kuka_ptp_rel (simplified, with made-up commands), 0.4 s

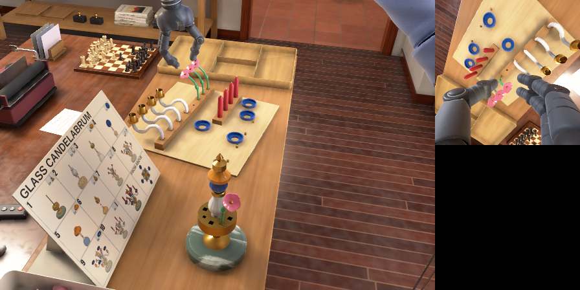R joints -15 126 -27 74 -70 44 86, 436 -995 229, -19 2 -98, 96 -20 -19, 37, tips 0 -31 177, 15 29 178, -15 30 178. Torso joints 578. Base. Camera 961 223 861, -38 -71 -59, -89 46 3

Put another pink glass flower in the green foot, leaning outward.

PTP_REL {A1 -4.99, A2 -2.51, A3 0.43, A4 -6.88, A5 0.33, A6 1.71, A7 -0.49}
GRIP(37.4)
